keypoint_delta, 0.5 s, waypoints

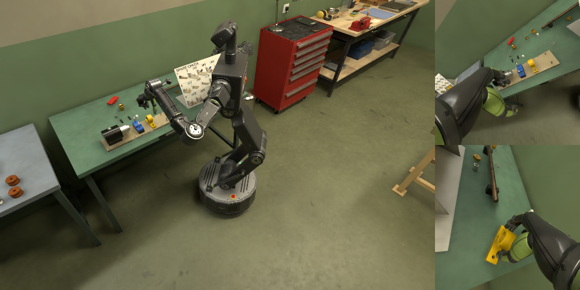R -78 1085 2009, 0 100 0, -99 0 -10, 59, tips 15 9 125, 23 84 126, 6 82 125, -10 41 66, -22 39 59. L -365 823 1095, 0 100 0, 75 0 -67, 56, tips 15 -11 124, 23 -82 125, 6 -83 125, -10 -40 66, -22 -39 60. Base. Camera 1980, 0 71 71, 100 0 0

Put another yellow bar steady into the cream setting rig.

R500500500485500499514500502t500507500i500491500m500494500r500500500l501500500 L500500500503500497496500503t500500500i500500500m500500500r500500500l500500500 B500500500
